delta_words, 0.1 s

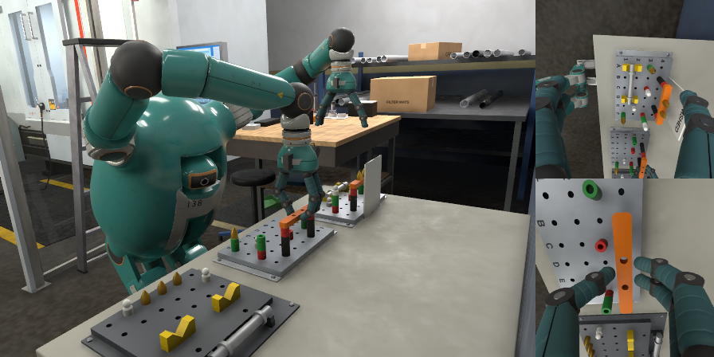R 53 297 780, 0 100 -1, 82 0 -57, 21, tips 0 -20 146, 12 19 147, -12 19 147. L 217 164 1176, 0 100 0, 82 0 -58, 126, tips 0 75 145, 12 -74 147, -12 -74 147. Base. Camera 390, -1 27 96, 100 4 0

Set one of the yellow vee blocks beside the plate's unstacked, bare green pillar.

R left 5 up 14 near 7 open 1t500500500i500500500m500500500 B500500500
